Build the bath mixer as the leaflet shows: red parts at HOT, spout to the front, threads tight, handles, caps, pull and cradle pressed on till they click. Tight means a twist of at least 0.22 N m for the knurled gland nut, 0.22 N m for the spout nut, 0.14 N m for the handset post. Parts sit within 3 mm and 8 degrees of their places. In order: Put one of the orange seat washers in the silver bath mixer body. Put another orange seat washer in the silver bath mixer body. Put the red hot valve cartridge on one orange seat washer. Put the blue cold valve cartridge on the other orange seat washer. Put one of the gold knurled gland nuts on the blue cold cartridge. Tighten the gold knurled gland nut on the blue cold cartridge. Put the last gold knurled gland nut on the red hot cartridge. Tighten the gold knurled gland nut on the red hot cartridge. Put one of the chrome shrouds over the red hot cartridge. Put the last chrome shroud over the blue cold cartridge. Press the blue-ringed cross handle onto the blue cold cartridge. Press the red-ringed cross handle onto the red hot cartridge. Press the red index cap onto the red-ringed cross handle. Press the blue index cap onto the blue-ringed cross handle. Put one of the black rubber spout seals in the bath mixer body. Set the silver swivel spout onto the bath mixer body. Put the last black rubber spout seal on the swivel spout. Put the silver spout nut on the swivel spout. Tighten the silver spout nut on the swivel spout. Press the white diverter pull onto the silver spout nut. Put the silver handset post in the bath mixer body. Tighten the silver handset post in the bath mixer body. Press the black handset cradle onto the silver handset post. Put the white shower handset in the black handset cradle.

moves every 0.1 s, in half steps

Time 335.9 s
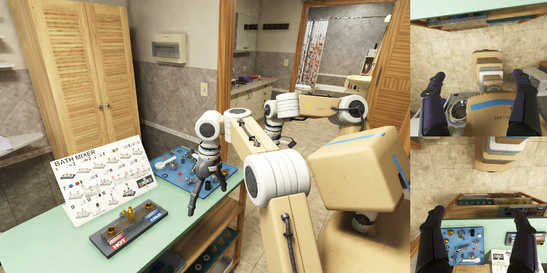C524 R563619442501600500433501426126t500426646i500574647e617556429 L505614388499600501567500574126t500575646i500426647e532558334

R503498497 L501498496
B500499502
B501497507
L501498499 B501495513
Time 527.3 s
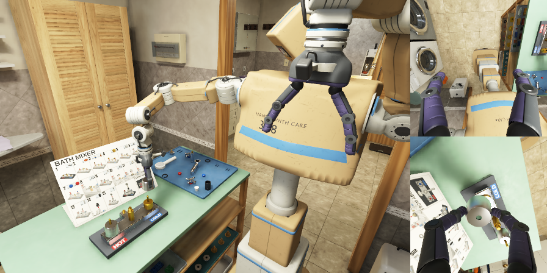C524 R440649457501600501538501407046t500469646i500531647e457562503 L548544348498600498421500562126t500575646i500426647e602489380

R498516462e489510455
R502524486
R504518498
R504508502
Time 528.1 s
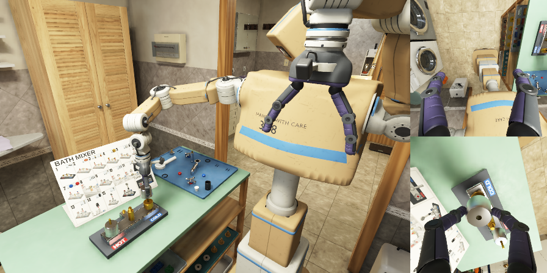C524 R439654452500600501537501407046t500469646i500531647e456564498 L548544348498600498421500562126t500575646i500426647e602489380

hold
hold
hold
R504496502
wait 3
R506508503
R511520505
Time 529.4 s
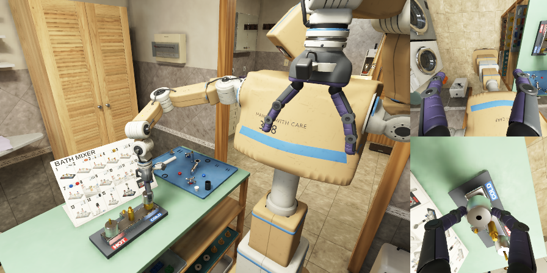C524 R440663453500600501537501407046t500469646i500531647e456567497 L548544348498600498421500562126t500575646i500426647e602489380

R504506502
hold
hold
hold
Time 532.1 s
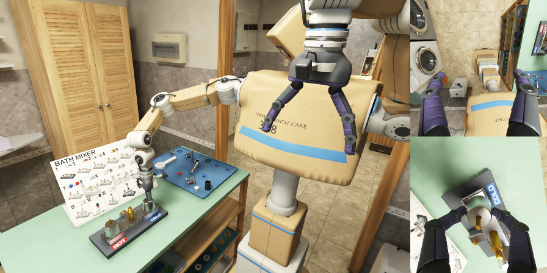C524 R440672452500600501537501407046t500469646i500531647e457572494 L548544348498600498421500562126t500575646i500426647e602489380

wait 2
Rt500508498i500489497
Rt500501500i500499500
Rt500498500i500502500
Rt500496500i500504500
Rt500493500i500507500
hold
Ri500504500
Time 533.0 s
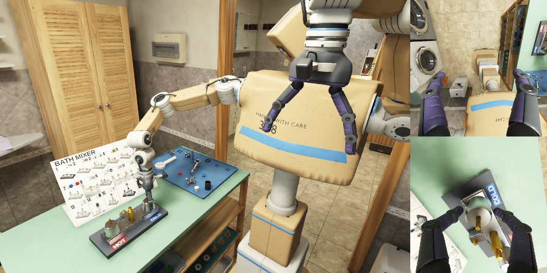C524 R440672453500600501537501407060t500462646i500538647e457572494 L548544348498600498421500562126t500575646i500426647e602489380

Rt500499500i500501500
hold
hold
R502488500
R502472500
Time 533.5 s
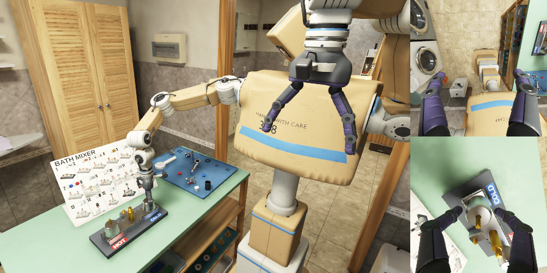C524 R440671452500600501537501407062t500461646i500539647e457572495 L548544348498600498421500562126t500575646i500426647e602489380

R505456507500498500500t500505500i500495500
R507438521500494500500
R509440545500486500500t500512500i500488500
R515462573500476500500t500502500i500497500
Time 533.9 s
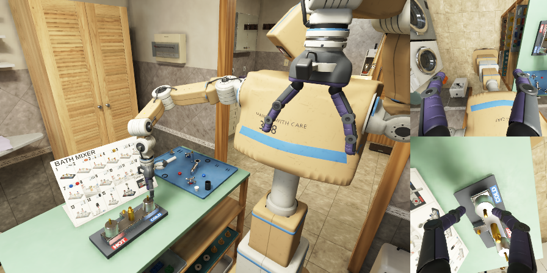C524 R441660459499600501544501410046t500469646i500531647e457566502 L548544348498600498421500562126t500575646i500426647e602489380

R517482595500468498500t500506499i500491498
R516492599500466498500t500505500i500495500
R516496601502466500500t500505500
R520498600500466500500t500502500i500498500
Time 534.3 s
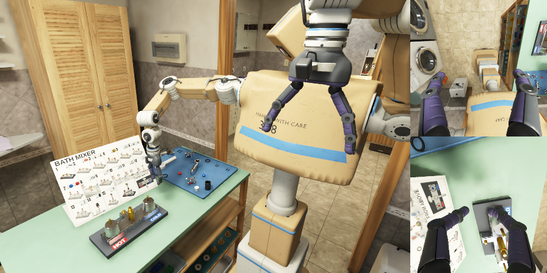C524 R444659480500600501565501424036t500474646i500526647e463559518 L548544348498600498421500562126t500575646i500426647e602489380

R522498602500464500500t500507498i500489497
R520498602500464500500t500503499i500496499
R519502598500466500500t500499501i500502501
R519504598500466500500i500505502
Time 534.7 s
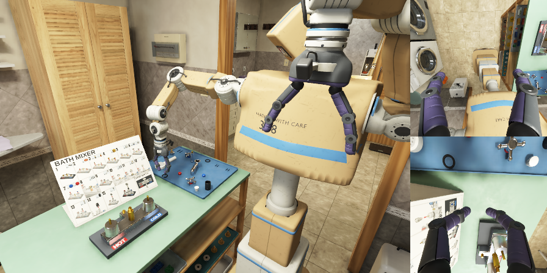C524 R448660502500600501582501443030t500476646i500523646e470550529 L548544348498600498421500562126t500575646i500426647e602489380

R519506596500466500500e530474531
R519506598500466500500
R519508598500466500500
R519510598500466500500
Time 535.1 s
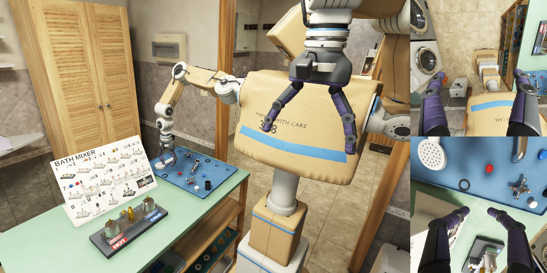C524 R452663523500600501594500465033t500475646i500524647e476544535 L548544348498600498421500562126t500575646i500426647e602489380

R517512599500464500500
R516514603500464502500
R516514601500464502500
R518514603500464502500
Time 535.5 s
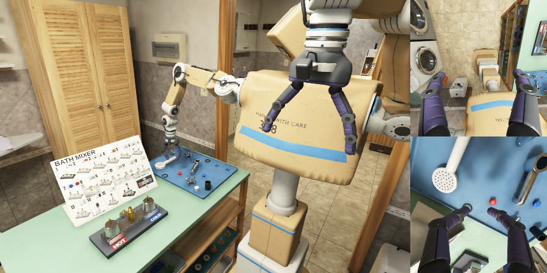C524 R454666544500600501600501492033t500475646i500524647e477543535 L548544348498600498421500562126t500575646i500426647e601489380

R518516601500466502500
R515516597500468502500
R512514585500472502500
R507508562500478502500
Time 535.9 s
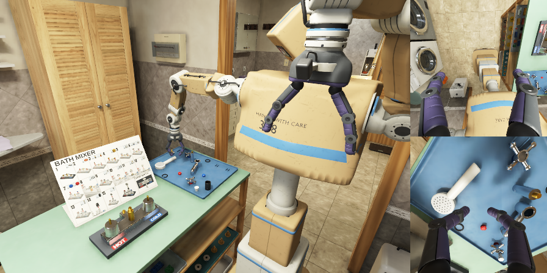C524 R457670564499600501599501514033t500475646i500525647e473553532 L548544348498600498421500562126t500575646i500426647e601489380

R508502533500486500500
R511500511
hold
hold
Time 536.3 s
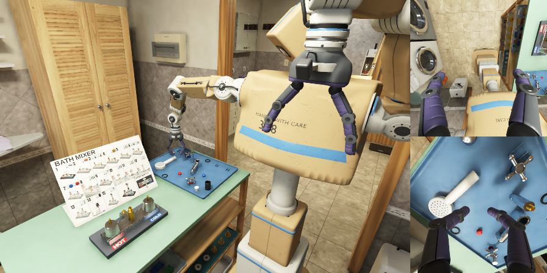C524 R458671567499600501598500518033t500475646i500525647e471560529 L548544348498600498421500562126t500575646i500426647e602489380

hold
hold
R502496498
R502496496
hold
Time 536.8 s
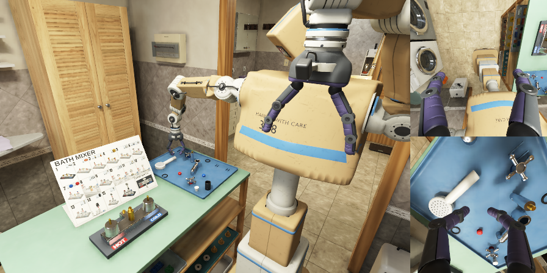C524 R457671567499600501598501518033t500475646i500525647e471560529 L548544348498600498421500562126t500575646i500426647e601489380

hold
hold
B492500500
B477499500
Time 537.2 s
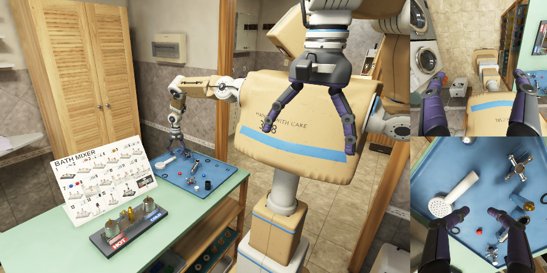C524 R458671568499600501598500518033t500475646i500525647e472560530 L548545349499600499421500562126t500575646i500426647e602489381

B463499500
B453499500
R507498505 B449499500
B452499500
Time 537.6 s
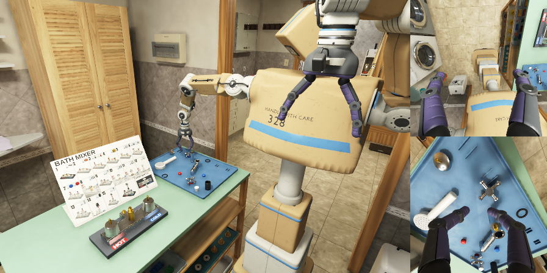C524 R472671585499600500598501518033t500475646i500525647e483560545 L562543367498600498421500562126t500575646i500426647e614488396

B463499499
B478499499
hold
hold
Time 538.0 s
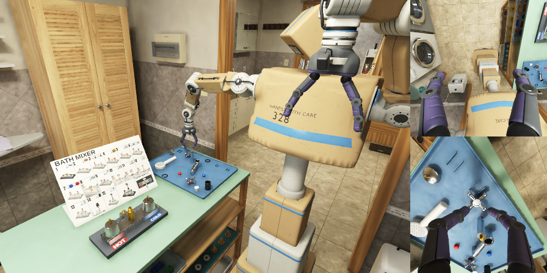C524 R476671591499600500598501517033t500475646i500525647e489559554 L566544372498600498422500562126t500575646i500426647e619489404

hold
hold
hold
hold
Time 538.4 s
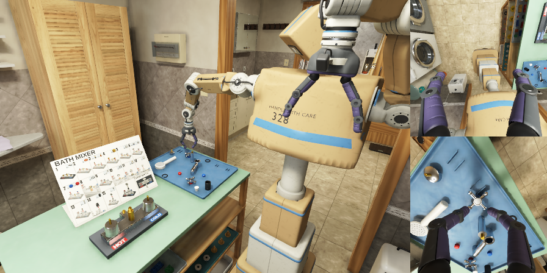C524 R476671591499600501598501517033t500475646i500525647e489559554 L566544372498600498422500562126t500575646i500426647e620489404

hold
hold
hold
hold
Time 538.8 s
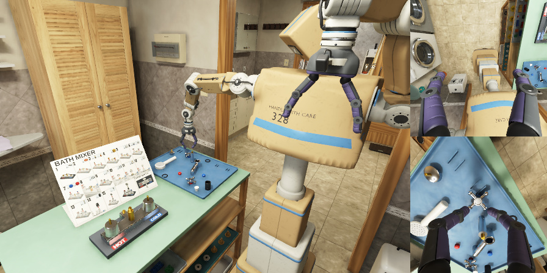C524 R475671590499600501598501518033t500475646i500525647e489559554 L565544372498600498422500562126t500575646i500426647e619489404

R500512500
R496530498
R498550496
R500556498t500501500i500499500e529572505
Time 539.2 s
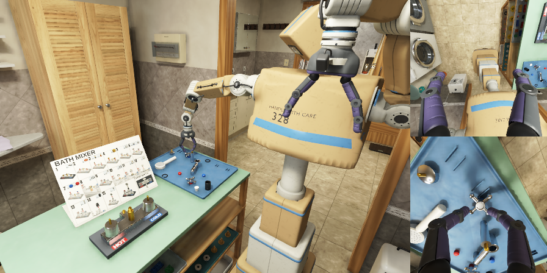C524 R474679590500600500598500518033t500475646i500525647e490570552 L565544372498600498422500562126t500575646i500426647e619489404

R504550500t500507498i500490497e534558512
R504532502500502502500t500502500i500498500
R504516500t500509497i500487496
Rt500499501i500502501
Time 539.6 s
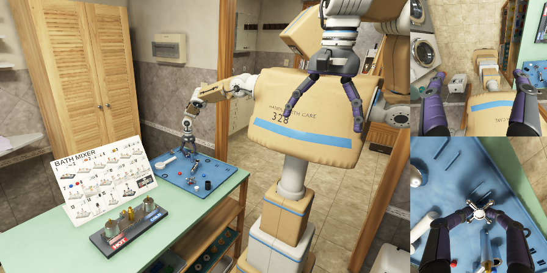C524 R474686590499600500599501517019t500481645i500517645e496579554 L566544372498600498422500562126t500575646i500426647e619489404

hold
Rt500501500i500497500
R504496500t500515495i500479492
Rt500525489i500465482
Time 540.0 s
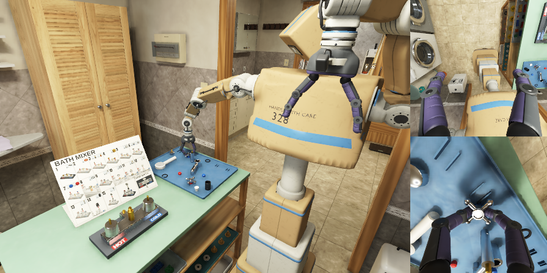C524 R474686590499600500599501517016t500483645i500515645e496579554 L565544372498600498422500562126t500575646i500426647e619489404

Rt500502500i500497500
Rt500512495i500483493
Rt500522489i500469483
Rt500526486i500464478
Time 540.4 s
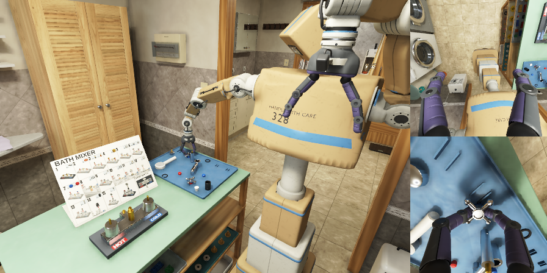C524 R474686591499600500599501517015t500484645i500515645e496579554 L565544372498600498422500562126t500575646i500426647e619489404

Rt500526487i500463478
hold
hold
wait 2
R506494499
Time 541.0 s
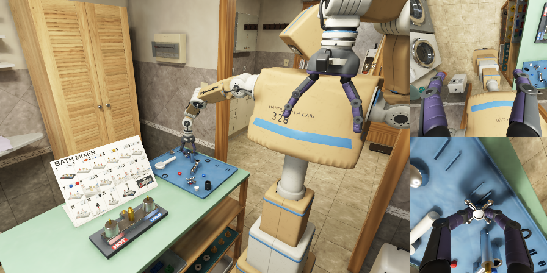C524 R474686591499600500599501517015t500484644i500515645e496579554 L565544372498600498422500562126t500575646i500426647e619489404

hold
hold
hold
R502478498
R502456498e474444499
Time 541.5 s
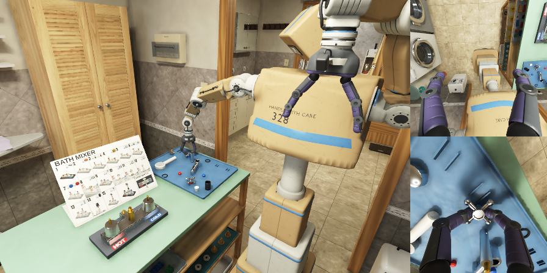C524 R475685591499600500599501517015t500484644i500515645e494577553 L566544372498600498422500562126t500575646i500426647e619489404

R501434494e468412502
R502418484500504500500
R503416459500518500500
R506424435500534498500
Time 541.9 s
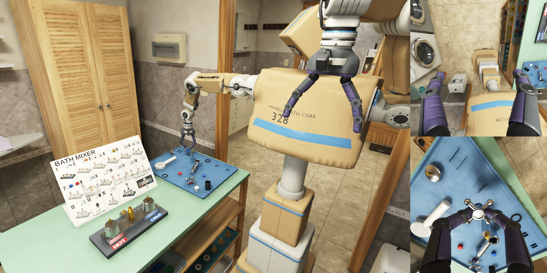C524 R474670587498600501599502511015t500484644i500515645e489554554 L565544372498600498422500562126t500575646i500426647e619489404

R510436412498544498500
R508448400498548498500
R508456394500552498500
R505462393500556498500
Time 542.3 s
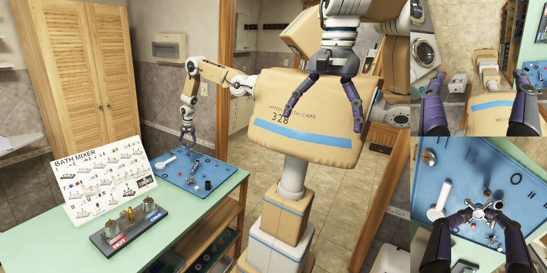C524 R476659566499600501597501477015t500484644i500515645e491535554 L566544372498600498422500562126t500575646i500426647e619489404

R504468395498556498500
R502472397498556500500
R504474397500554500500
R506474395500554498500
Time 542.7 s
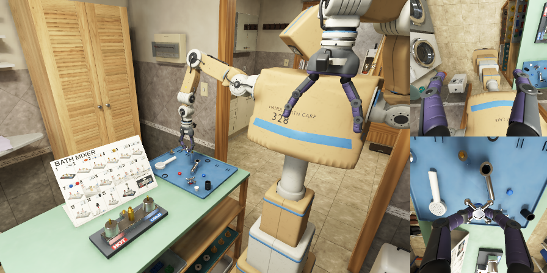C524 R476653544499600501580502440015t500484644i500515645e493529553 L565544372498600498422500562126t500575646i500426647e619489404

R505474393500556498500
R505476393498556500500
R505480393498554500500
R508484396500554498500
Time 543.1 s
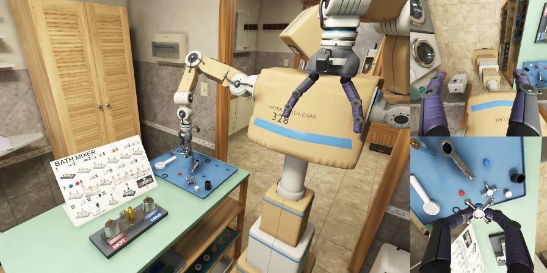C524 R476648521500600501550501413015t500484644i500515645e490534552 L565544372498600498422500562126t500575646i500426647e619489404

R504488401500554500500
R501490405500552500500
R502492429500538500500
R503492453500524500500
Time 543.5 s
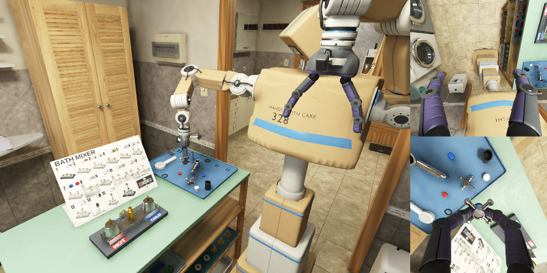C524 R476647502500600501517501401015t500484644i500515645e484550548 L565544372498600498422500562126t500575646i500426647e619489404

R503494477500512500500
hold
hold
hold
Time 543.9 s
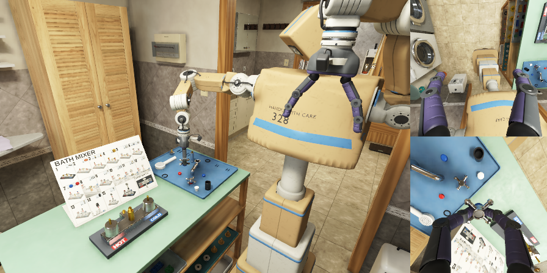C524 R476646499500600501511501401015t500484644i500515645e483554546 L566544372498600498422500562126t500575646i500426647e619489404

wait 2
R504498502
hold
R504498502
hold
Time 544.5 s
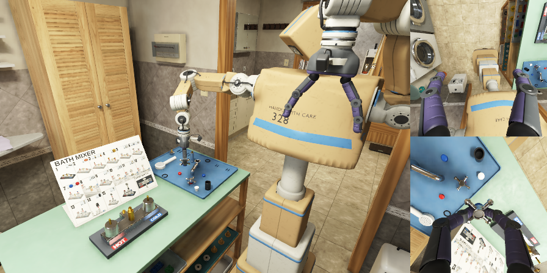C524 R476647499501600501512501401015t500484644i500515645e483554546 L565544372498600498422500562126t500575646i500426647e619489404

hold
hold
B501500500
B506500500
B513500500
